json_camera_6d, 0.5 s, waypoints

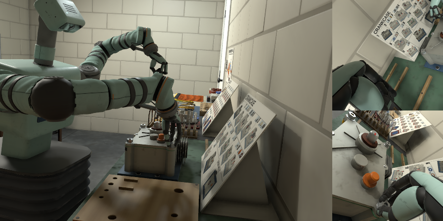R 13 100 921, -6 98 18, 53 -12 84, 7, tips 11 29 104, 18 46 104, 1 52 105. L -32 -140 1283, -6 98 18, -89 -13 44, 0, tips 18 -37 67, 14 -40 105, 5 -37 62. Camera 1241, 6 -98 -18
{"right": {"position": [0.013, 0.100, 0.921], "rotation": [-0.843, -0.147, 0.517, 0.534, -0.124, 0.836], "gripper": 0.007, "thumb": [0.011, 0.029, 0.104], "index": [0.018, 0.046, 0.104], "middle": [0.001, 0.052, 0.105]}, "left": {"position": [-0.032, -0.140, 1.283], "rotation": [-0.457, 0.134, -0.879, -0.888, -0.134, 0.441], "gripper": 0.000, "thumb": [0.018, -0.037, 0.067], "index": [0.014, -0.040, 0.105], "middle": [0.005, -0.037, 0.062]}}

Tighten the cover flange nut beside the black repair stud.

{"right": {"position": [0.017, 0.100, 0.922], "rotation": [-0.499, -0.187, 0.846, 0.865, -0.039, 0.501], "gripper": 0.000, "thumb": [0.019, 0.061, 0.086], "index": [0.016, 0.030, 0.097], "middle": [0.004, 0.036, 0.097]}, "left": {"position": [-0.030, -0.140, 1.284], "rotation": [-0.456, 0.133, -0.880, -0.888, -0.135, 0.440], "gripper": 0.000, "thumb": [0.018, -0.037, 0.067], "index": [0.014, -0.041, 0.105], "middle": [0.005, -0.037, 0.062]}}
